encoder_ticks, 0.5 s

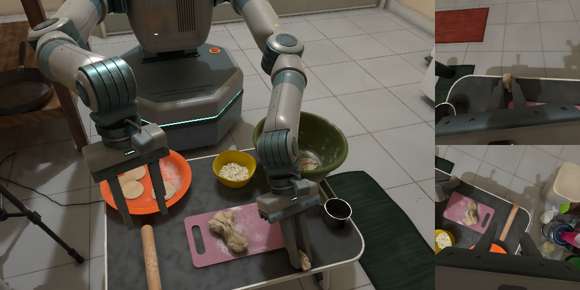R joints 94 14 -74 39 77 -91 10, 863 -188 444, 21 6 -98, 26 -97 0, 56. L joints 82 4 -86 34 58 -60 48, 947 123 277, 55 10 -83, 18 -98 0, 19. Torso joints 74. Camera 1256 -159 964, -71 20 -68, 27 96 1
3117,2205,1205,2497,2924,1016,2156,56,2979,2092,1065,2430,2710,1368,2592,19,74

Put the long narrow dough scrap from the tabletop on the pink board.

3117,2205,1205,2497,2924,1016,2156,56,3026,2110,1050,2475,2742,1325,2601,19,74
